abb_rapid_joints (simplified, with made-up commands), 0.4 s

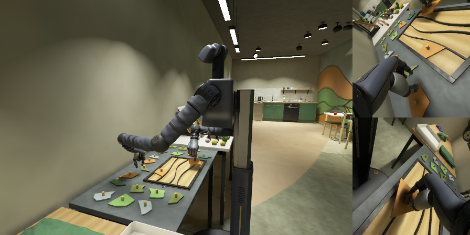R joints -22 26 -22 130 47 -82 -65, 209 -96 880, 1 0 -100, -14 99 0, 2, tips 15 34 125, 16 59 126, 6 44 65, -10 42 57, -21 41 52. L joints 38 20 -37 63 73 -87 -89, 525 132 875, 0 0 -100, 30 95 0, 18, tips 15 -24 124, 15 -70 126, 7 -43 74, -10 -41 66, -21 -39 60. Torso joints 832. Base. Camera -122 1165 1354, 35 -93 -14, -94 -35 0
T_ROB_R: MoveAbsJ [-21.9,26.4,-22.5,130.1,46.8,-81.9,-64.7], v10, fine, tool0;
T_ROB_R: g_MoveTo 2.3;
T_ROB_R: Set_thumb [15.4,34.2,124.5];
T_ROB_R: Set_index [15.7,58.6,125.7];
T_ROB_R: Set_middle [6.3,44.4,64.9];
T_ROB_R: Set_ring [-9.6,41.6,57.4];
T_ROB_R: Set_little [-21.5,41.0,52.3];
T_ROB_L: MoveAbsJ [38.4,19.7,-36.8,63.2,72.9,-86.9,-88.5], v10, fine, tool0;
T_ROB_L: g_MoveTo 17.7;
T_ROB_L: Set_thumb [15.1,-23.9,124.3];
T_ROB_L: Set_index [15.0,-70.3,125.7];
T_ROB_L: Set_middle [6.6,-43.0,74.1];
T_ROB_L: Set_ring [-9.9,-40.7,65.9];
T_ROB_L: Set_little [-21.0,-39.1,59.7];
Set_torso [832.1];
Set_base [0.0,0.0,0.0];

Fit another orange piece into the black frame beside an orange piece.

T_ROB_R: MoveAbsJ [-23.4,11.0,-37.8,127.9,17.6,-73.0,-45.1], v300, fine, tool0;
T_ROB_R: g_MoveTo 0.0;
T_ROB_R: Set_thumb [16.1,41.2,122.3];
T_ROB_R: Set_index [16.8,52.0,123.3];
T_ROB_R: Set_middle [6.2,44.3,65.5];
T_ROB_R: Set_ring [-9.7,41.3,57.6];
T_ROB_R: Set_little [-21.2,41.0,52.3];
T_ROB_L: MoveAbsJ [41.2,19.0,-33.2,54.1,71.7,-80.5,-84.9], v150, fine, tool0;
T_ROB_L: g_MoveTo 17.4;
T_ROB_L: Set_thumb [15.2,-24.0,124.4];
T_ROB_L: Set_index [15.0,-70.0,125.6];
T_ROB_L: Set_middle [6.6,-43.1,74.3];
T_ROB_L: Set_ring [-9.9,-40.6,65.2];
T_ROB_L: Set_little [-20.7,-39.1,59.8];
